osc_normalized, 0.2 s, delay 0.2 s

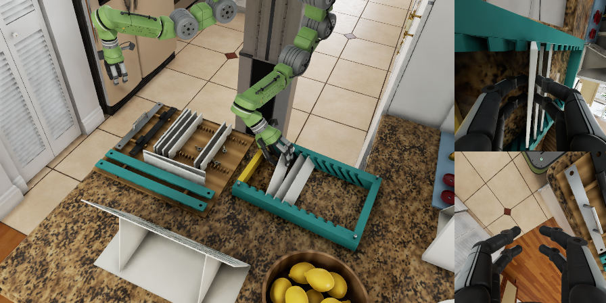R 433 -448 135, 0 0 -100, 53 85 0, 29, tips 18 -23 147, 18 23 147, -18 23 147, -18 -22 146. L 457 287 43, 4 71 -70, 4 70 71, 8, tips 18 12 147, 18 -12 146, -18 -14 147, -18 13 147. Base. Camera 1399 477 1053, -63 -28 -72, -44 90 3

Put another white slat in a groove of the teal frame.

[-0.002, -0.001, 0.000, 0.000, 0.000, 0.000, 0.53, 0.000, 0.000, 0.000, 0.000, 0.000, 0.000, 0.000, 0.000, 0.000, 0.000, 0.000, 0.000, -0.005, -0.006, -0.001, 0.000, 0.000, 0.000, 0.84, 0.000, 0.007, 0.000, 0.000, -0.006, 0.007, 0.000, 0.000, 0.000, 0.000, 0.000, 0.000, 0.000, 0.000, 0.000]
